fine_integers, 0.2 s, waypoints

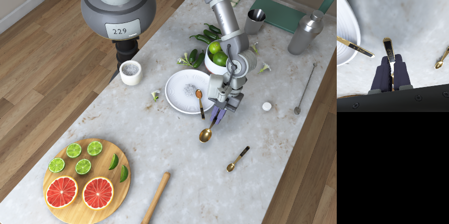R 649 255 59, 28 -26 -92, 71 71 1, 10. Camera 997 1 839, -46 11 -88, 22 98 1
64940,25530,5929,10613,25502,-1941,1039

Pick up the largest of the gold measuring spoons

60944,23366,9545,12474,26411,-873,0
